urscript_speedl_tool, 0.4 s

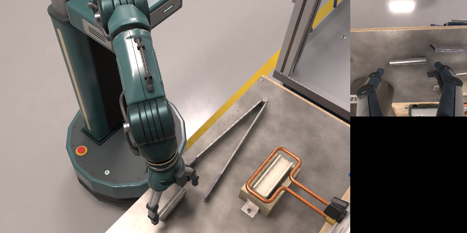R -1 713 323, 15 98 -12, 64 0 77, 97, tips 0 -56 123, 10 55 123, -10 56 124. Camera 753, 0 81 59, 100 0 0

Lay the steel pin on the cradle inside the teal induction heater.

speedl(in_tool([0.017, -0.001, 0.038, 0.01, 0.08, -0.06]), a=5)
rq_move(61)
set_thumb([0.000, 0.008, 0.000])
set_index([0.000, -0.011, 0.000])
set_middle([0.000, -0.011, 0.000])
